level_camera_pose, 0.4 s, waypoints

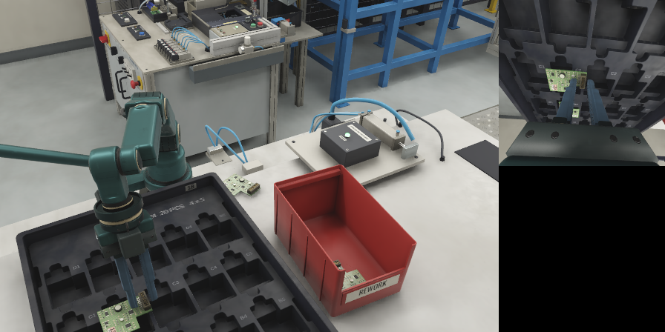R -172 643 500, 12 97 -23, 88 0 47, 21. Camera 712, 0 61 79, 100 0 0
R457661375512597477588500547021

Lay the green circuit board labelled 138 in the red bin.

R457661375513596477588500547007
